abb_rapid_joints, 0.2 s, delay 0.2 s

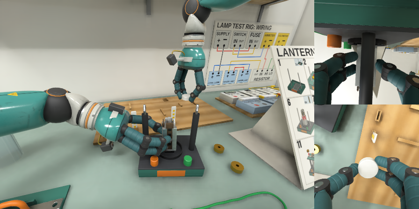R joints 100 54 -101 77 108 -71 22, 546 -230 936, 0 0 -100, 96 29 0, 21, tips 0 -19 146, 12 21 147, -12 19 146. L joints 60 30 -63 75 -47 52 5, 424 -103 890, -25 -91 -34, 96 -27 0, 25, tips 0 21 145, 12 -21 146, -12 -21 146. Torso joints 487. Base. Head -16 24. Camera 197 -25 1079, 88 -25 -41, -27 -96 0
T_ROB_R: MoveAbsJ [99.7,53.7,-100.5,76.6,108.1,-71.3,21.5], vmax, fine, tool0;
T_ROB_R: g_MoveTo 21.4;
T_ROB_R: Set_thumb [0.0,-18.7,145.6];
T_ROB_R: Set_index [11.5,20.7,146.7];
T_ROB_R: Set_middle [-11.5,18.8,146.3];
T_ROB_L: MoveAbsJ [60.2,30.0,-63.0,74.8,-47.3,51.7,4.8], vmax, fine, tool0;
T_ROB_L: g_MoveTo 24.7;
T_ROB_L: Set_thumb [0.0,20.7,144.6];
T_ROB_L: Set_index [11.5,-21.1,146.1];
T_ROB_L: Set_middle [-11.5,-21.1,146.2];
Set_torso [487.0];
Set_base [0.0,0.0,0.0];
Set_head [-15.9,24.0];

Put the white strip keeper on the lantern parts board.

T_ROB_R: MoveAbsJ [92.9,48.5,-99.6,61.3,107.9,-69.6,7.1], vmax, fine, tool0;
T_ROB_R: g_MoveTo 6.0;
T_ROB_R: Set_thumb [0.0,-4.8,140.6];
T_ROB_R: Set_index [11.5,8.7,142.7];
T_ROB_R: Set_middle [-11.5,8.8,143.3];
T_ROB_L: MoveAbsJ [60.4,30.2,-62.9,75.2,-47.4,51.5,4.9], vmax, fine, tool0;
T_ROB_L: g_MoveTo 10.2;
T_ROB_L: Set_thumb [0.0,-4.7,132.5];
T_ROB_L: Set_index [11.5,0.0,138.3];
T_ROB_L: Set_middle [-11.5,-0.2,138.3];
Set_torso [485.8];
